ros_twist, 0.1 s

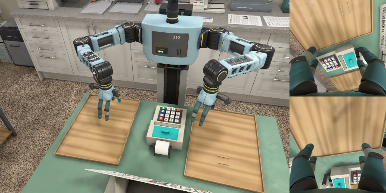R 497 -225 146, 0 0 -100, -99 13 0, 112, tips 19 -66 131, 19 66 131, -19 66 131, -19 -66 131. L 498 211 204, -1 -7 -100, 93 -37 1, 105, tips 18 61 131, 19 -60 131, -19 -60 131, -19 60 131. Base. Camera 1225 159 909, -73 -20 -66, -24 97 -4

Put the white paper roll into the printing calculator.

right_twist: {linear: {x: 0.000, y: 0.000, z: 0.000}, angular: {x: 0.00, y: 0.00, z: 0.00}}
right_gripper: {position: 0.112}
right_thumb: {thumb_x: 0.000, thumb_y: 0.000, thumb_z: 0.000}
right_index: {index_x: 0.000, index_y: 0.000, index_z: 0.000}
right_middle: {middle_x: 0.000, middle_y: 0.000, middle_z: 0.000}
right_ring: {ring_x: 0.000, ring_y: 0.000, ring_z: 0.000}
left_twist: {linear: {x: -0.109, y: 0.156, z: 0.030}, angular: {x: 0.07, y: -0.06, z: -0.45}}
left_gripper: {position: 0.112}
left_thumb: {thumb_x: 0.000, thumb_y: 0.027, thumb_z: 0.000}
left_index: {index_x: 0.000, index_y: -0.026, index_z: 0.000}
left_middle: {middle_x: 0.000, middle_y: -0.027, middle_z: 0.000}
left_ring: {ring_x: 0.000, ring_y: 0.027, ring_z: 0.000}
cmd_vel: {linear: {x: 0.000, y: 0.000}, angular: {z: 0.00}}
